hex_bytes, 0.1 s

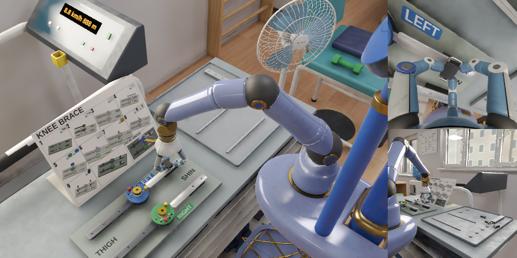R -79 1080 862, 0 100 -1, 66 1 76, 29, tips 0 -24 132, 18 11 131, -18 11 132. Base. Camera 1138, 1 72 69, 100 -1 0

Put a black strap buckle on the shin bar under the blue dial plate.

8007FF81A800800800E6D800800800800800800800800800800800800
